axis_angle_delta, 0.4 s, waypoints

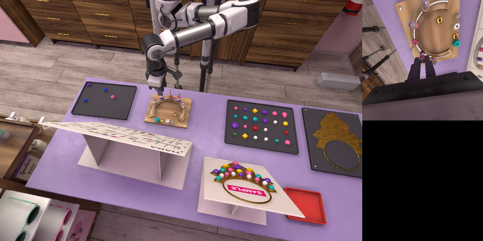R 592 87 85, 0 0 -100, 99 17 0, 13. Base. Camera 1027 354 714, -46 -19 -87, -35 93 -1

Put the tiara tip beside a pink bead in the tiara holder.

position: 0.0 0.0 0.9; rotation: 0.22 -0.11 0.97 0.5; gripper: 0.0
